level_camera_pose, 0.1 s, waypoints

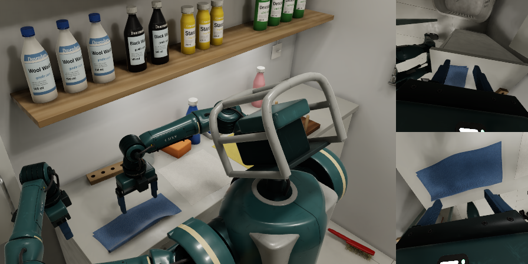R -185 797 799, 0 100 0, 79 0 62, 100. L -381 783 680, 9 99 7, -63 0 78, 54. Base. Camera 916, 0 56 83, 100 0 0
R454699450500600500579500562100 L405696420509599507437500578054 B500500500

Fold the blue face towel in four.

R456707447500600500579500561100
